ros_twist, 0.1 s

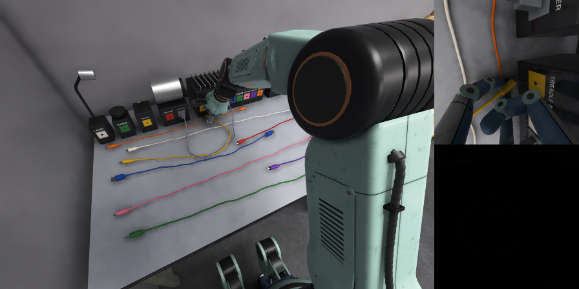R 617 13 21, 44 19 -88, 80 -51 30, 22, tips 0 -12 147, -18 -10 95, -21 12 146. Base. Camera 89 181 466, 62 -24 -75, -37 -93 0

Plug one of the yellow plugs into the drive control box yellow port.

twist: {linear: {x: 0.000, y: 0.000, z: 0.000}, angular: {x: 0.00, y: 0.00, z: 0.00}}
gripper: {position: 0.022}
thumb: {thumb_x: 0.000, thumb_y: 0.000, thumb_z: 0.000}
index: {index_x: 0.000, index_y: 0.000, index_z: 0.000}
middle: {middle_x: 0.000, middle_y: 0.000, middle_z: 0.000}
cmd_vel: {linear: {x: 0.000, y: 0.000}, angular: {z: 0.00}}
